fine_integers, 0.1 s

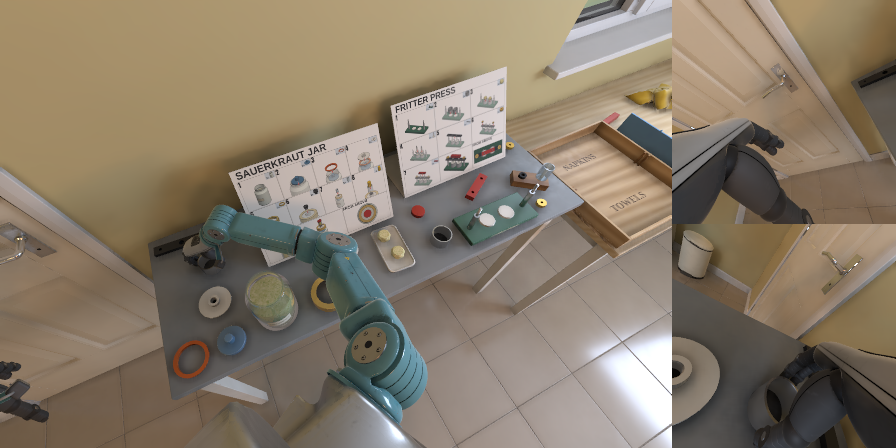R 626 -228 33, 0 0 -100, 85 53 0, 63, tips 15 7 125, 21 85 125, 4 86 125. L 542 148 254, 0 0 -100, -100 0 0, 96, tips 15 12 123, 21 -106 124, 4 -106 125. Base. Camera 66 -148 846, 35 -42 -84, -80 -60 -4
62569,-22807,3317,15193,27482,-47,6322,1524,706,12462,2107,8484,12525,417,8571,12535,54174,14837,25363,-22215,22206,4,9600,1517,1199,12310,2119,-10565,12424,410,-10618,12530,0,0,0

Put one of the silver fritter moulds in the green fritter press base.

62570,-22800,3106,15192,27467,-43,4661,1524,1706,12462,2107,7984,12525,417,7571,12535,54177,14840,25357,-22215,22207,3,9600,1516,1196,12310,2121,-10565,12424,410,-10618,12530,-2,-13,-1
